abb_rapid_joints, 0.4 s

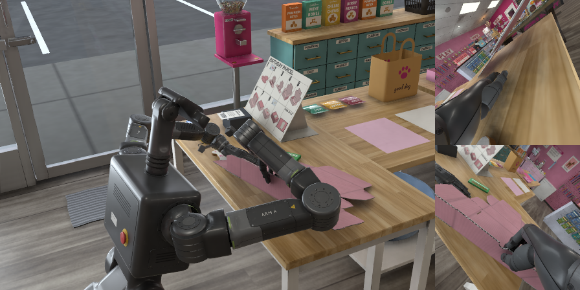R joints 111 23 -69 120 70 -101 76, 453 -8 937, 0 0 -100, 97 25 0, 0, tips 15 39 124, 20 50 126, 4 51 123, -12 50 121, -29 49 109. L joints 97 70 -101 77 150 -51 -85, 566 366 723, 15 -26 -95, -46 83 -30, 29, tips 56 -104 74, 27 -143 96, 4 -153 102, -17 -142 101, -39 -120 88. Torso joints 130. Base. Camera -290 -1135 1738, 40 80 -45, 88 -47 -5
T_ROB_R: MoveAbsJ [111.4,23.4,-68.6,119.7,70.4,-101.3,76.4], vmax, fine, tool0;
T_ROB_R: g_MoveTo 0.0;
T_ROB_R: Set_thumb [15.1,38.5,124.0];
T_ROB_R: Set_index [20.3,50.4,125.6];
T_ROB_R: Set_middle [3.7,50.9,123.3];
T_ROB_R: Set_ring [-12.1,49.6,121.3];
T_ROB_R: Set_little [-28.8,48.6,109.4];
T_ROB_L: MoveAbsJ [97.0,69.8,-100.7,76.5,149.9,-50.6,-84.7], vmax, fine, tool0;
T_ROB_L: g_MoveTo 29.5;
T_ROB_L: Set_thumb [55.6,-103.7,74.2];
T_ROB_L: Set_index [27.0,-143.2,96.3];
T_ROB_L: Set_middle [4.4,-153.3,102.0];
T_ROB_L: Set_ring [-17.0,-141.9,101.4];
T_ROB_L: Set_little [-39.5,-120.5,88.4];
Set_torso [130.0];
Set_base [0.0,0.0,0.0];

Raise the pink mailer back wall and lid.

T_ROB_R: MoveAbsJ [111.8,23.2,-68.4,119.2,70.7,-101.5,76.2], vmax, fine, tool0;
T_ROB_R: g_MoveTo 0.6;
T_ROB_R: Set_thumb [18.2,70.5,108.1];
T_ROB_R: Set_index [19.1,30.5,116.7];
T_ROB_R: Set_middle [4.5,46.3,120.7];
T_ROB_R: Set_ring [-11.5,47.0,119.9];
T_ROB_R: Set_little [-28.0,47.7,108.9];
T_ROB_L: g_MoveTo 29.7;
T_ROB_L: Set_thumb [55.6,-103.7,74.3];
T_ROB_L: Set_middle [3.8,-153.4,101.8];
T_ROB_L: Set_ring [-17.3,-145.0,97.3];
T_ROB_L: Set_little [-39.7,-122.7,85.2];
Set_base [-0.2,-0.1,0.0];
